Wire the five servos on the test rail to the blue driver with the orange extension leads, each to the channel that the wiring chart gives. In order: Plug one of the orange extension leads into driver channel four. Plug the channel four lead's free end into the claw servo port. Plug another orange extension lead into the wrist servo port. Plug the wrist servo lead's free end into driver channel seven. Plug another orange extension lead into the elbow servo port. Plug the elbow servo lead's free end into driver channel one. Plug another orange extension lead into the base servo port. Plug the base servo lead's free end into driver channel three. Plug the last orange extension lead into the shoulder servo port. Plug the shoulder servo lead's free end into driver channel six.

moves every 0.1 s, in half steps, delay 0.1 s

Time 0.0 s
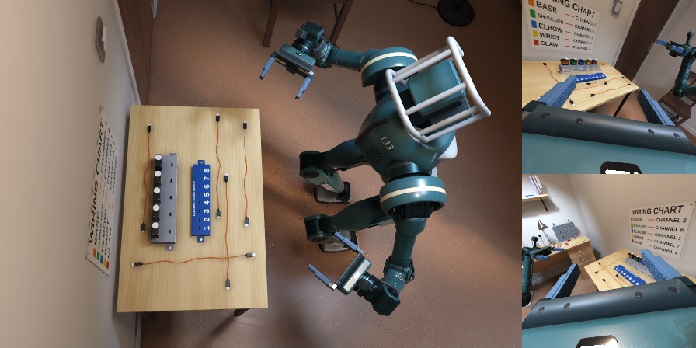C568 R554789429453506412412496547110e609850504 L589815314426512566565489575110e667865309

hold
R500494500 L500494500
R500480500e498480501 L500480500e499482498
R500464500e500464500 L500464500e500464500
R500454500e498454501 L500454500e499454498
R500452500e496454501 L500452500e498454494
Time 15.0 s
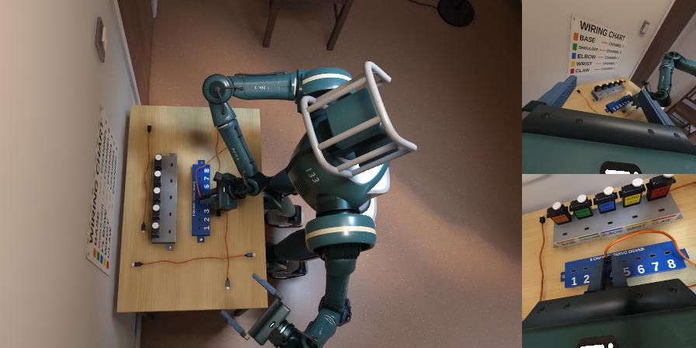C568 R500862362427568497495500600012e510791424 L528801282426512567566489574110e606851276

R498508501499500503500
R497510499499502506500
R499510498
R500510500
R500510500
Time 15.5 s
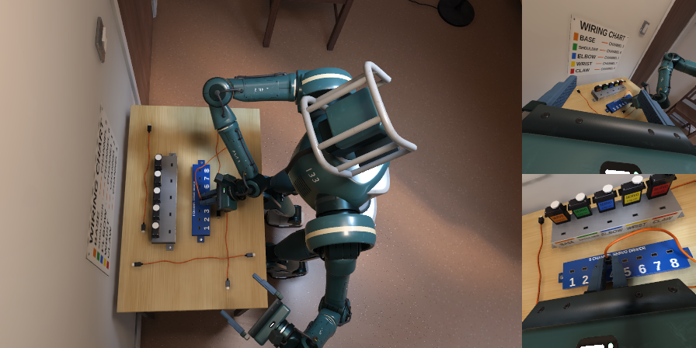C568 R500864362425566497496501600012e511793423 L528801282426512567566490574110e606851276

R498510501
R497510499
R497510499
R500510500
R501510502
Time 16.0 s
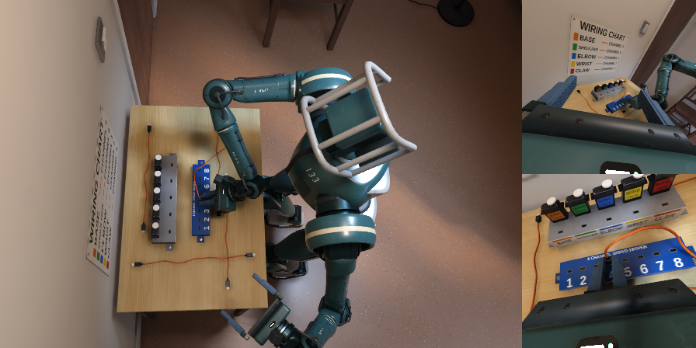C568 R500866362425566497496501600012e511794423 L528800282426512567566490574110e606851276

R503512501
R503514501
R503514501
R504516502
R504516502
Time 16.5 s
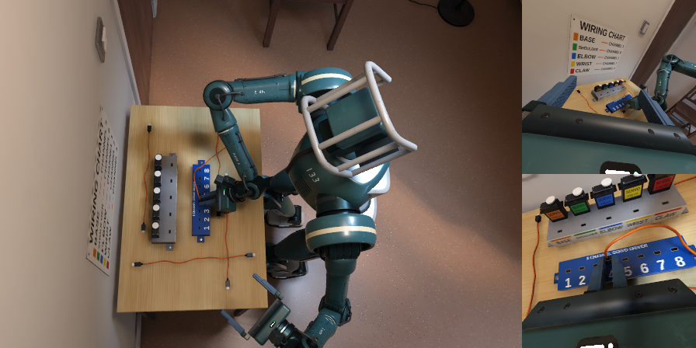C568 R500867362424565497496501600012e511796422 L528800282426512567566490574110e606851276

R503512501
R503512501
hold
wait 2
R503506501
R502502499
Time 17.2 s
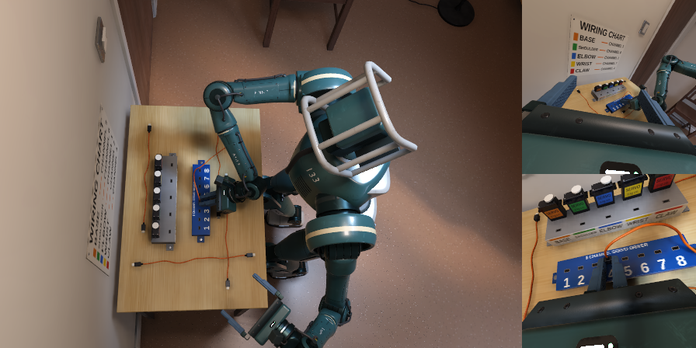C568 R500868362424565497497501600012e511796422 L528800282426512567566490574110e606851276

R502500499
hold
hold
R503500498500498500510
R503502498500498500507
R504500499
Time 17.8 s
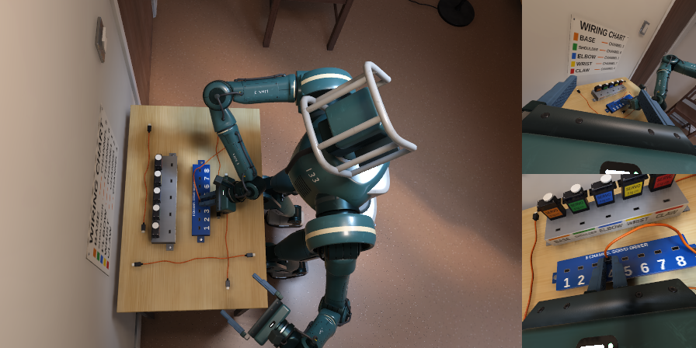C568 R500868362425566497496500600015e511796422 L528800282426512567566490574110e606851276

R503496501
R510490501
R517484501
R529472500
R537460502502502499500
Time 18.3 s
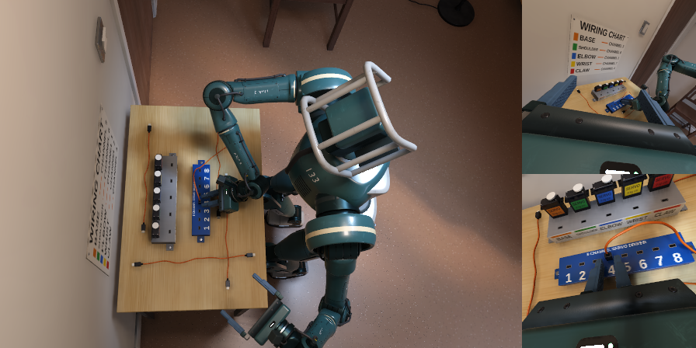C568 R502866362425566496496500600019e511795422 L528800282426512567566490574110e606851276

R540444503513502491500
R537430505528502481500e498450475
R526434519541502471500e499420477 Le499500498
R520448537544502462500e504408488
R521468553543500453500e502430518
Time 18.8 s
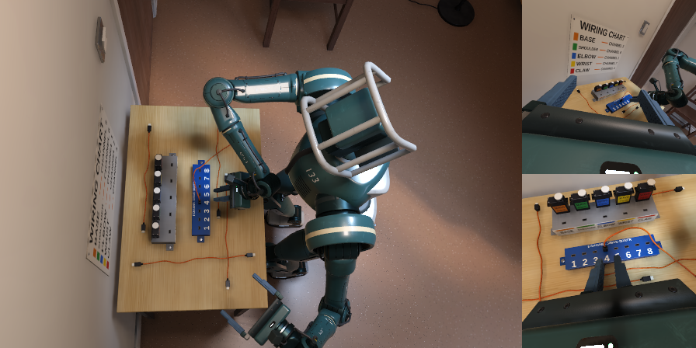C568 R512851364434574511496483598019e510784417 L528801282426512567566489574110e606851275

R525486567540498448500
R527496573533494445500
R528498575528490444500
R530500578522488442500
R530500583518486443500
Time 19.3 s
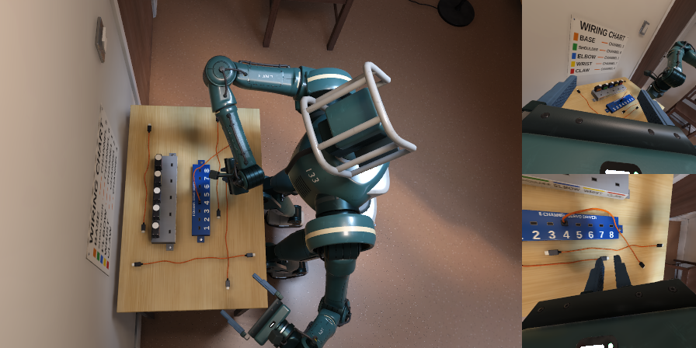C568 R519847382473589537476456587019e510775429 L528800282426512567566490574110e606851275

R530500583512486442500
R531502580509488441515
R531502580505490439500e519504573
R531500580501492440500e523492568
R530498578495494441500
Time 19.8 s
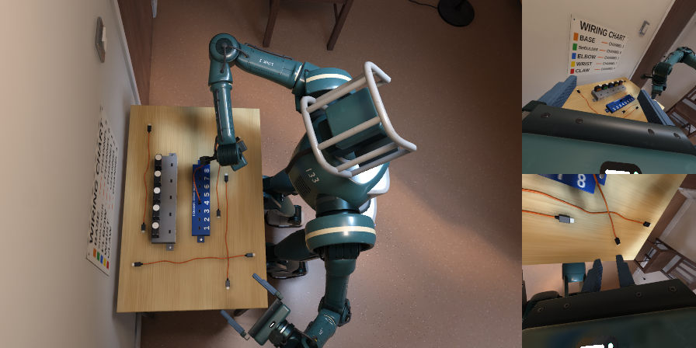C568 R527847404518587546444470577030e514779451 L528800282426512567566490574110e606851276

R528500575490496444500
R522500560491498461500
R515500538495500482500
R508500519498500494500
hold
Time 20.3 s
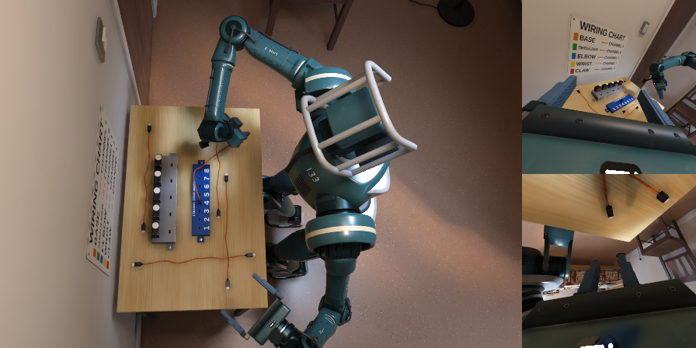C568 R534847421550576542436500577034e522782468 L528800282426512567566490574110e606851276

R499500503
hold
hold
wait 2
R488522500500500500494
R478546503500498500500
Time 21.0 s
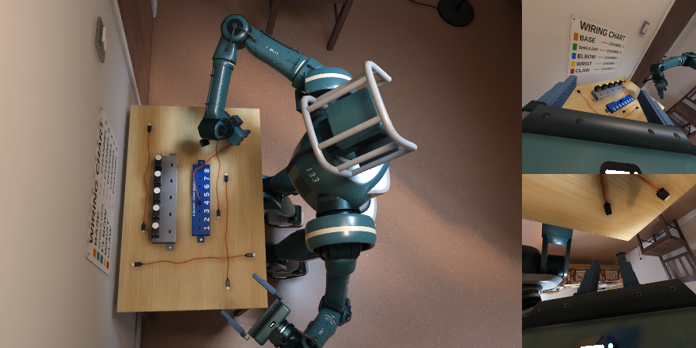C568 R533848422550575542435500576034e522782469 L528800282426512567566490574110e606851276

R478556503e491522487
R482556502499496503500e492518488
R488556500
R494558502498498501500
R498558501498498501500
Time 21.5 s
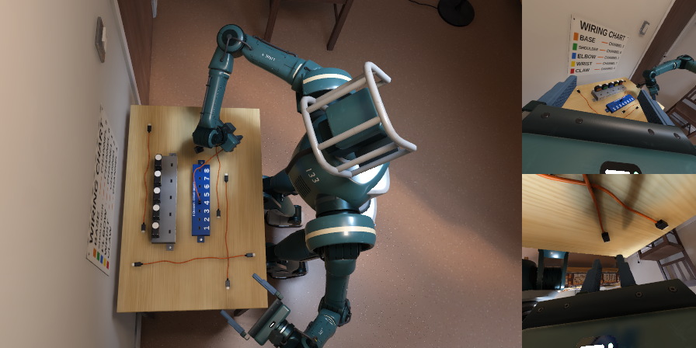C568 R529863423549576543434500575028e520788465 L528801282426512567566489574110e606851275

R500550500
R501532497
R500514500
hold
hold
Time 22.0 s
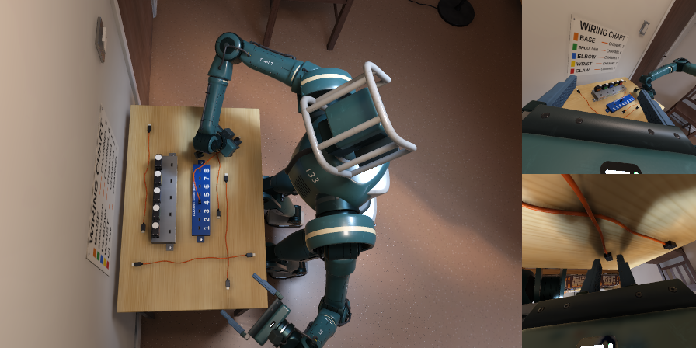C568 R528872423548576543433500574028e520795463 L528800282426512567566490574110e606851275

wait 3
R503508501
R507516503501502497472
R505512504
R501504502
hold
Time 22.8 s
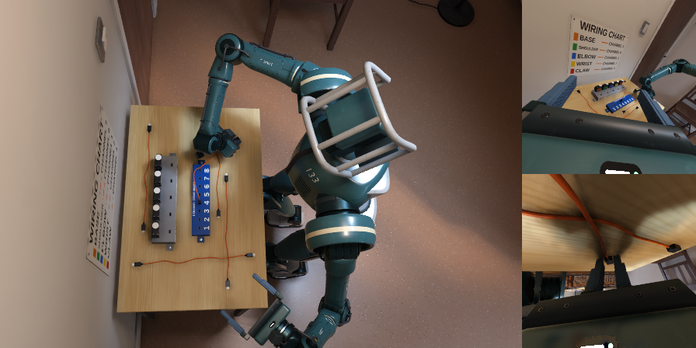C568 R529874424549575543434501575014e520796463 L528801282426512567566489574110e606851276

R500496500
R500478500
R499452498499502503500e503466515
R497426499490508514500e517446537
R492412498480514525500
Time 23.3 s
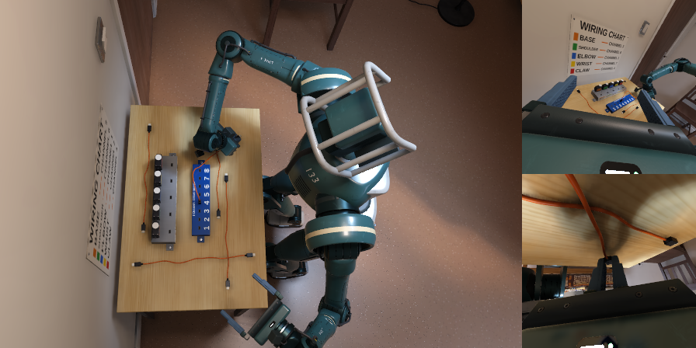C568 R529869424549576543434500575012e520793464 L528801282426512567566489574110e606851275

R478418488474518534500
R459434477472522538500
R439458466472524542500
R426482460473524546500
R422496458474522548500e517492518
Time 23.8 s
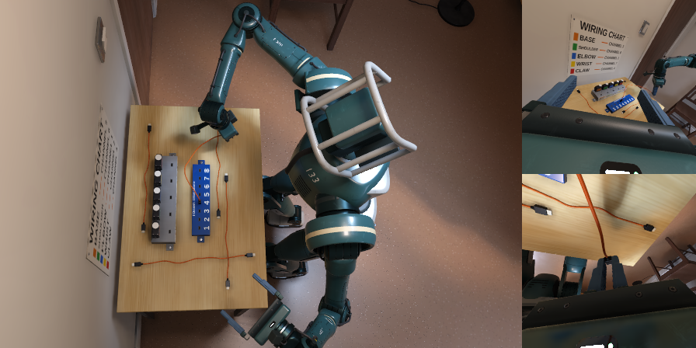C568 R521850419526595516448500586012e531780479 L528801282426512567566490574110e606851276

R422500458476524551500
R425502458479524552500
R425504458480524554500
R425502458483524554500
R422502458486524555500
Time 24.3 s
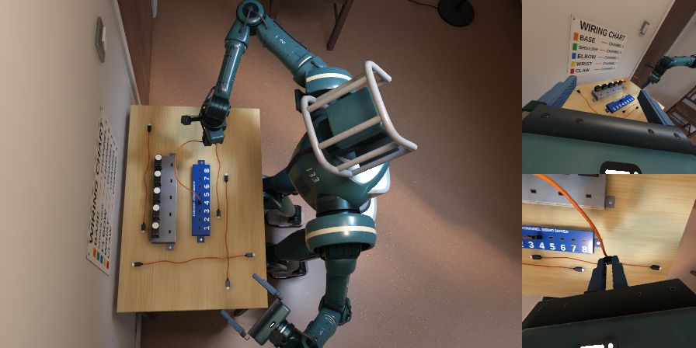C568 R500849408480598494468500595012e533781482 L528801282426512567566490574110e606851276

R418504456487522554500
R418508456489522553500
R425526458492522550500
R436544465496520545500
R464544478498512530500e477546458
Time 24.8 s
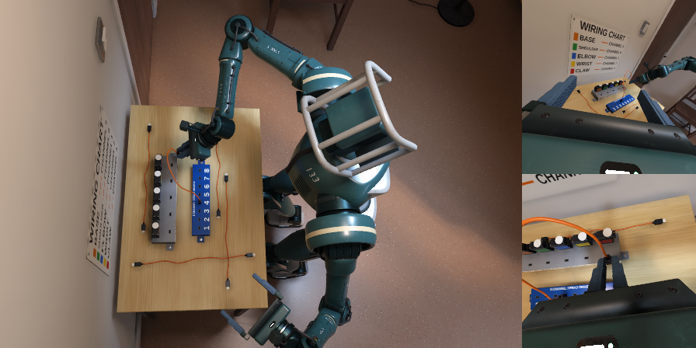C568 R479851396435576493489500599012e525790472 L528800282426512567566490575110e606851276

R489534490498506516500
R500522500
R501512502
hold
hold
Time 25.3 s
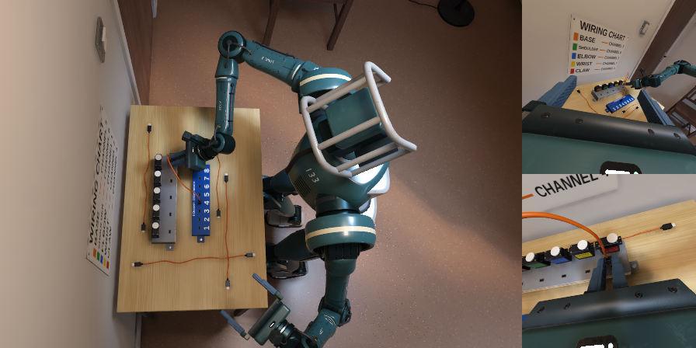C568 R474859393425566496496501600012e522797466 L528800282426512567566490574110e606851275

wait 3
R501502502
R504506502501500502500
R505508504502500503500
R505508504
R502510503
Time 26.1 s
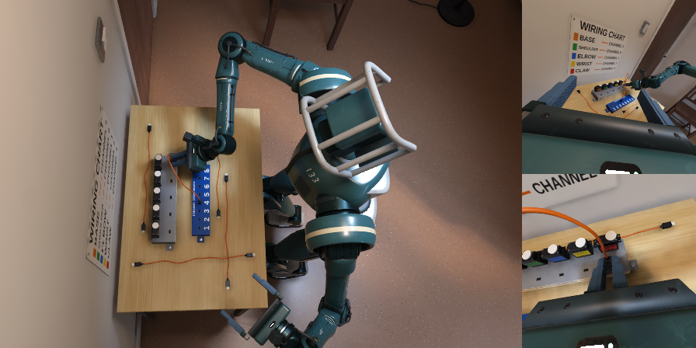C568 R475860394424565497496499600012e522798466 L528801282426512567566490574110e606851276

R501510502
R500510500
R499510498
R497510499
R497510499
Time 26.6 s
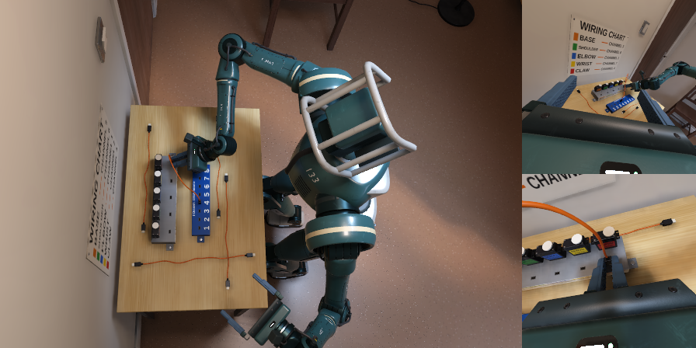C568 R475863394424565497496499600012e522800466 L528801282426512567566490574110e606851276

R500512500500500500500
R501514502
R501516502
R501518502
R501518502
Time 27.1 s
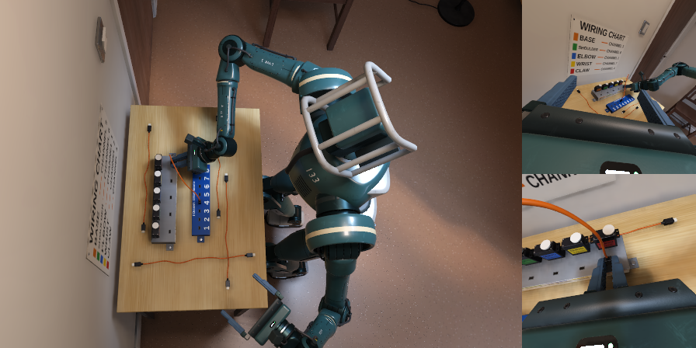C568 R475864394422563497496500600012e522801465 L528800282426512567566490574110e606851276

R501520502
hold
R501514502
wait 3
R501508502
R502502499
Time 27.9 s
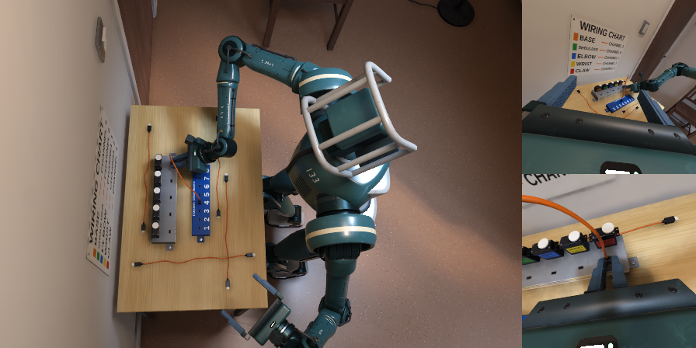C568 R475865394422563497496499600012e522802465 L528800282426512567566490574110e606851276

R502500499
hold
hold
R502502499500500500510
R503502498500500500507
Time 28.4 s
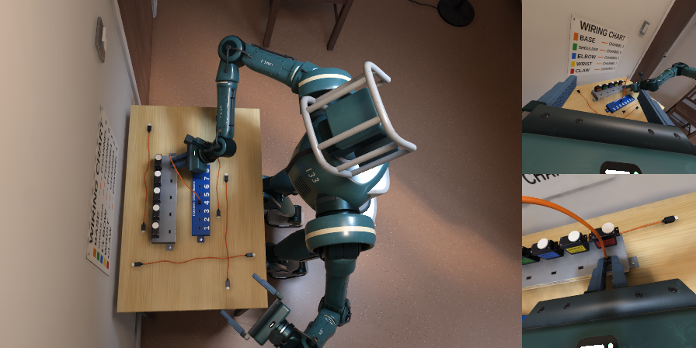C568 R475865394423564497496499600013e522801465 L528800282426512567566490574110e606851275

hold
R504496499
R510490501
R518482502
R532474501
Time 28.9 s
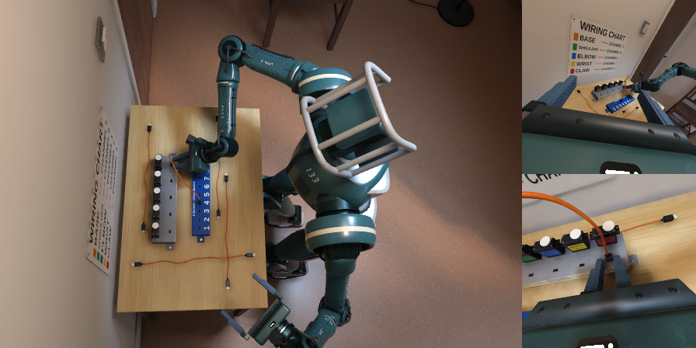C568 R477864394423564497496499600019e522801465 L528800282426512567566490574110e606851275

R544462502
R563444502501500497500
R579430503498500494500e502468513
R579422503493502483500
R567424504487506470500
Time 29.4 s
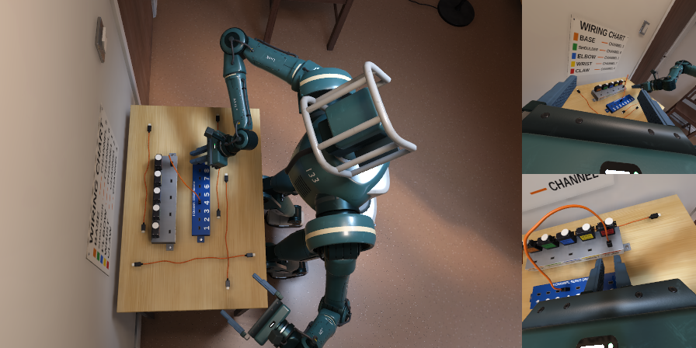C568 R493850394426567496495501600019e523797469 L528800282426512567566490574110e606851276

R546428501473510463500
R525434498459516460500
R516442480453524461500
R513454458454532463500
R515472442457538464500
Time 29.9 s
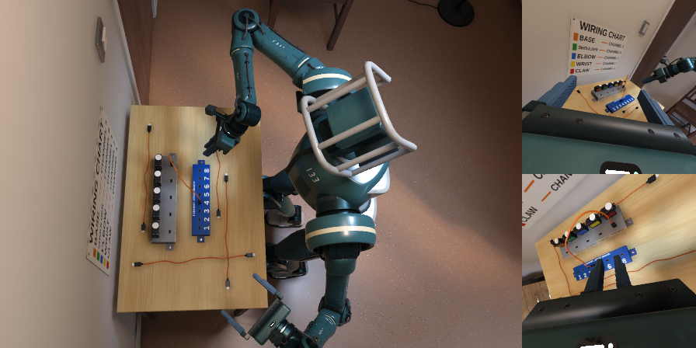C568 R503832392450584480515531594019e530787478 L528800282426512567566490574110e606851276

R519488437460542464500
R520496436463544465500
R521498434466544463500
R519500435468542461500
R519500437468542461500
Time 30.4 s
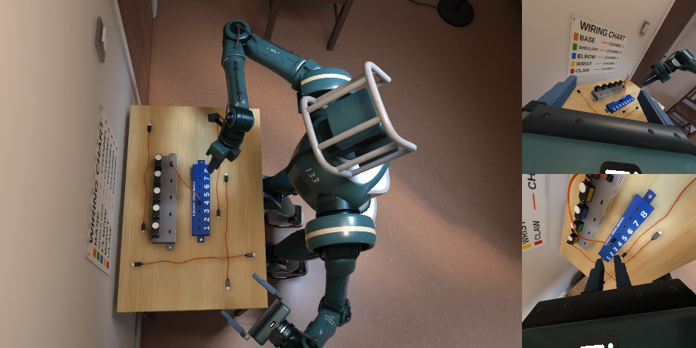C568 R508829375470588465562547563019e523791470 L528800282426512567566490575110e606851276

R522502438468540459500e487528473
R520506436466538455500e492534474
R519520442466536455500
R516534449465534454515
R511554466467530450500
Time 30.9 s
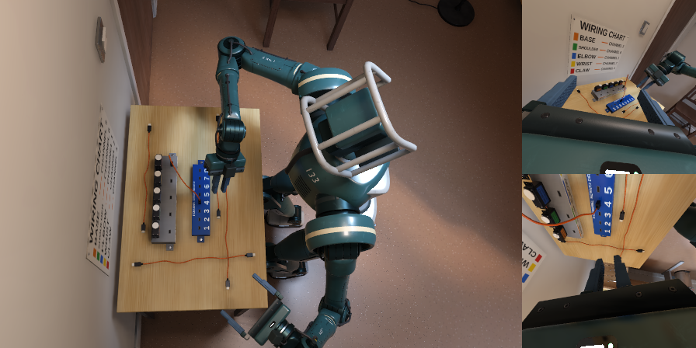C568 R514832358489583445594527522020e520800462 L528801282426512567566490574110e606851276

R507572481471524452500
R503592493481514467500
R502602499490506485500
R503582501
R501550502
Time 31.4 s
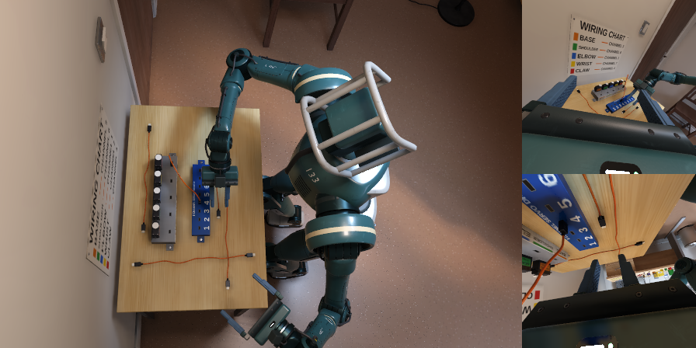C568 R515855354504573431600499505034e530818465 L528801282426512567566489574110e606851276

R500522500
R500508500500500500500
hold
R500502500
hold
hold
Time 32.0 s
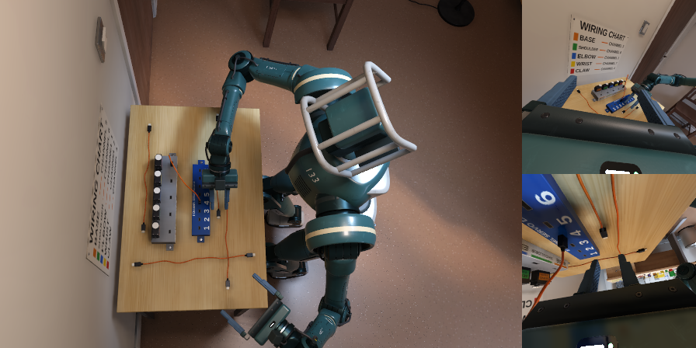C568 R515860354503572431600500505034e532822466 L528801282426512567566490574110e606851276

hold
R499524503507502500494
R498550504513502501500
R499560503513502501500
R499552503510502501500
R499534503
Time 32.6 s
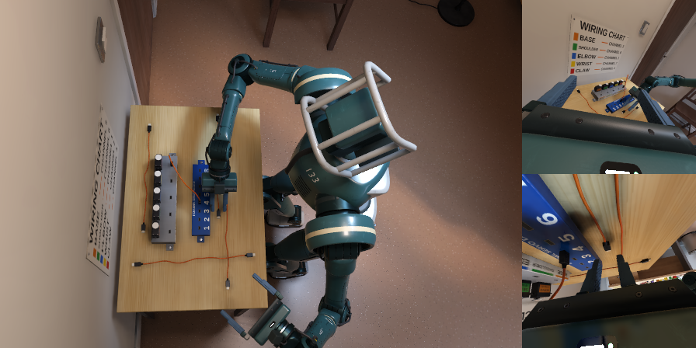C568 R515868355502577436600500503028e532824463 L528801282426512567566489574110e606851276

R499514503
hold
R500500500
hold
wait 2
R501506497
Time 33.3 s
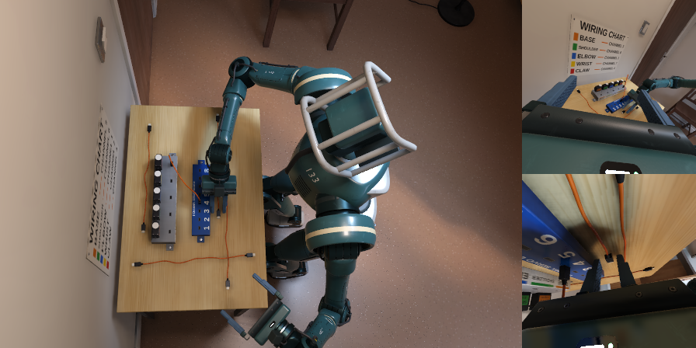C568 R515873355502578438600500503028e532825462 L528801282426512567566490574110e606851276

R501512494500498500472
R501510497
hold
hold
hold
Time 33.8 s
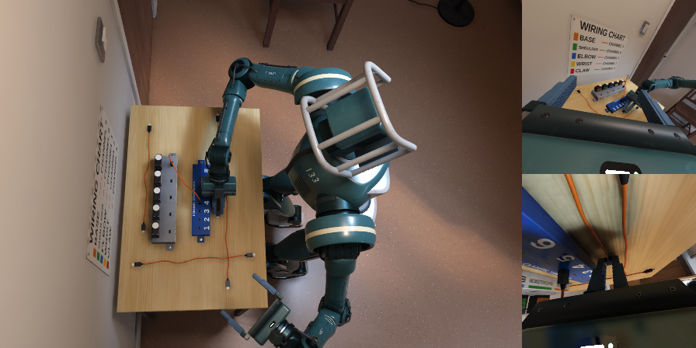C568 R515874355502578438600500504012e532826462 L528800282426512567566490574110e606851276

hold
R500498500
R500476500
R499446503504498502500e481470503
R499418513511486510500
R498400523518476517500
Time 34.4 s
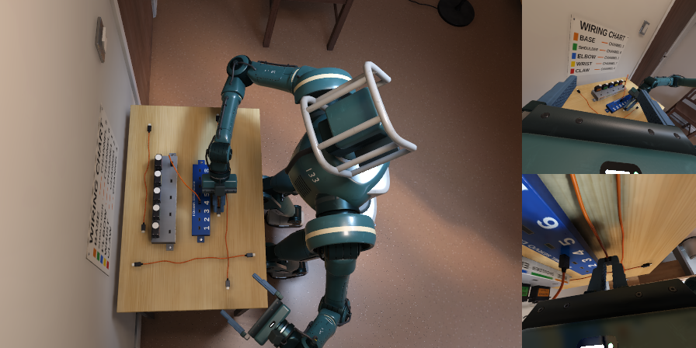C568 R515866355502580440600501505012e531823462 L528800282426512567566490574110e606851276

R498394533524470522500
R497396540529466526500
R496400545533466529500
R493404552534468530500
R487410556535468532500
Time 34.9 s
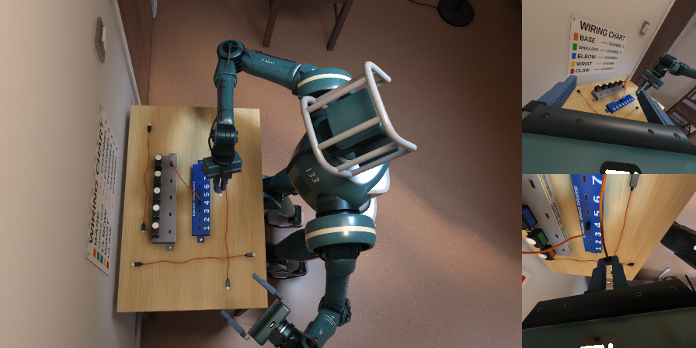C568 R514838365496592461592519536012e521803461 L528801282426512567566490574110e606851276

R475420557538468532500
R455446548543466536500
R437472539545466540500e487438473
R427490531544466541500e490452478
R424496530542464542500
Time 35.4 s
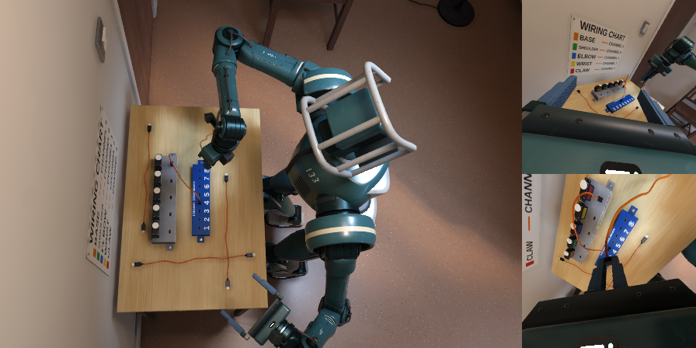C568 R503823378470595493567526569012e516783458 L528801282426512567566489574110e606851276

R422502534541464540500
R419508534538462540500
R423530522533462536500
R431556504529462534500
R450582485524464530500
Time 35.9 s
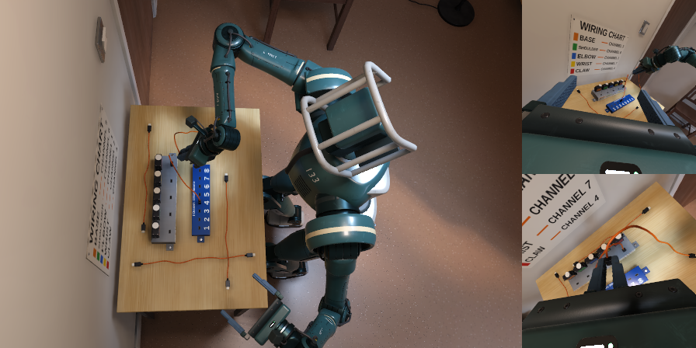C568 R482827386438578508531515594012e516778456 L528800282426512567566490574110e606851276

R469600470521464525500
R483612470516464521500e490548471
R492610477513466516500e496552479
R498584487507478510500e500544488
R501554494502490503500
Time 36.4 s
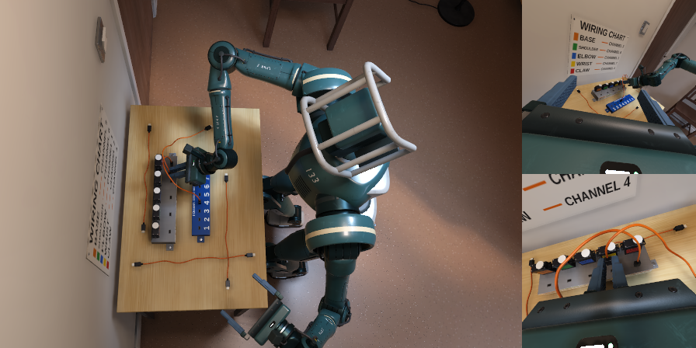C568 R475854380422563499498500600012e514789450 L528800282426512567566490575110e606851275

R503528498500496500500
R502512499
hold
hold
hold
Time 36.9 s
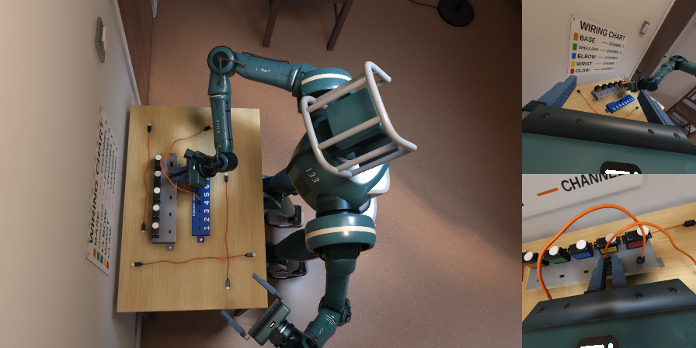C568 R475859379422562497495500600012e514793449 L528801282426512567566489574110e606851276

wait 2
R501502502498500501500
R503506501499500503500
R504510499498500504500
R504510499499502503500
R501512502
R500512500
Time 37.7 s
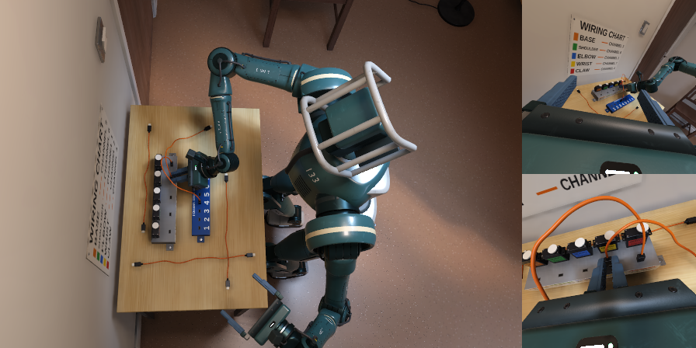C568 R475860379420560496496501600012e514795449 L528801282426512567566490574110e606851276

R498510501
R497508499
R497510499
R500510500
R500512500
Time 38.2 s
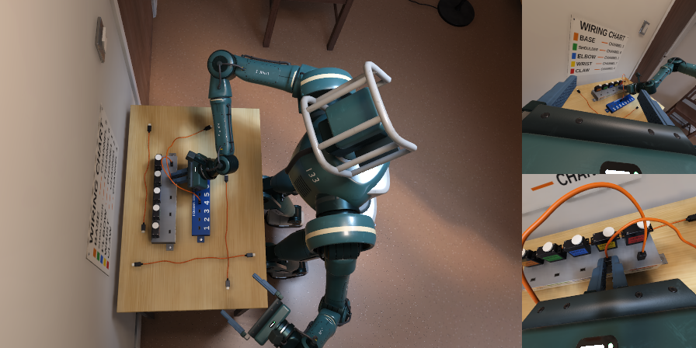C568 R475863379420560497496500600012e514797448 L528800282426512567566490574110e606851276

R501516502
R501518502
R501518502
R501520502
hold
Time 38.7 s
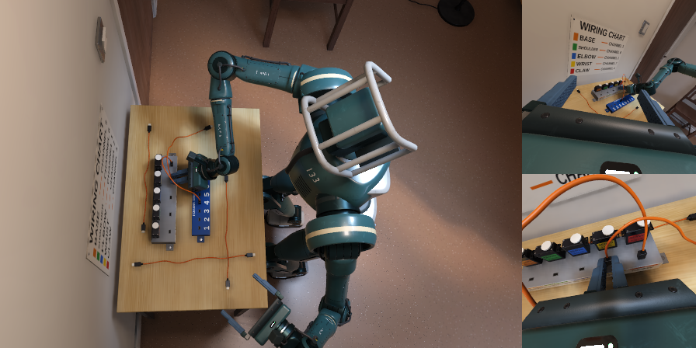C568 R475864380420559497496500600012e514798448 L528801282426512567566490574110e606851276

R503514501
R503516501
hold
hold
R502508499
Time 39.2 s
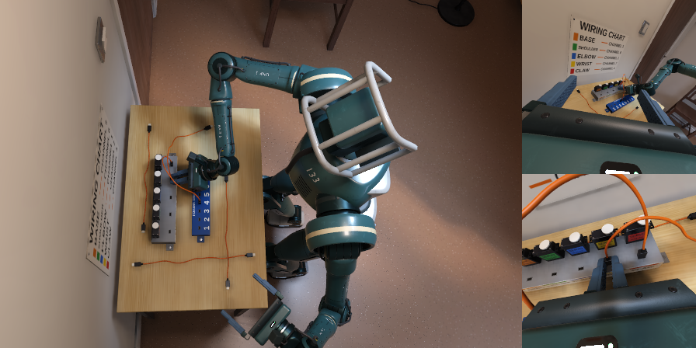C568 R475865380419559497496500600012e514799448 L528800282426512567566490574110e606851276

R502502499
R502500499
hold
hold
R503502498500500500510
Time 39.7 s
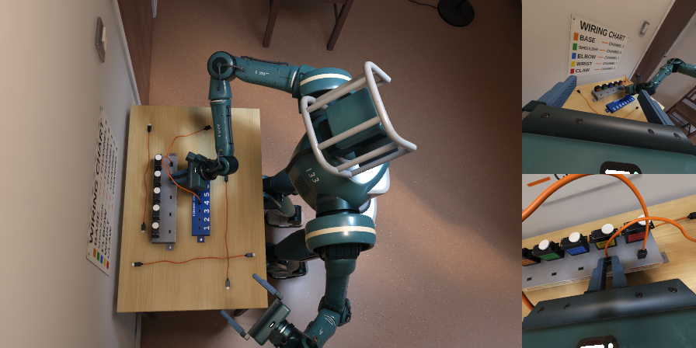C568 R475865380420560497496500600012e514798448 L528801282426512567566489574110e606851276

R503502498500498500507
R502500499
R503496501
R511490502
R523482502
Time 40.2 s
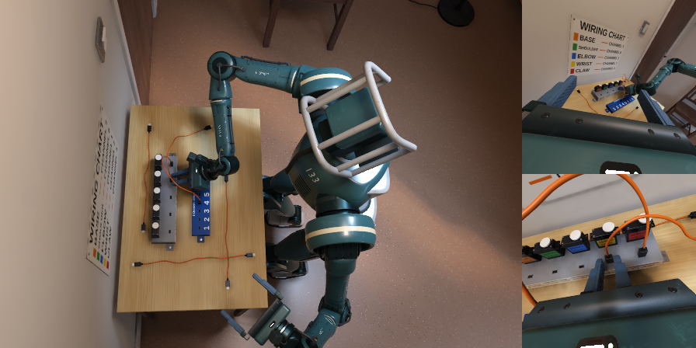C568 R476864379420560496495500600019e514798448 L528800282426512567566490574110e606851276

R544466502
R564450503500502500515
R573442502
R574442504500500500500
R574442504e493478490
